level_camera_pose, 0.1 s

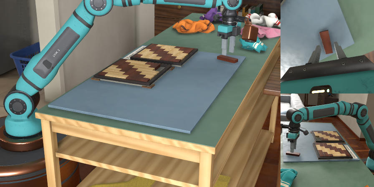R 376 561 1848, 0 100 0, 70 0 72, 45. Camera 612, 0 38 93, 100 1 0
R594640712500600500570500572045

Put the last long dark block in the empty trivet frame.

R594642712
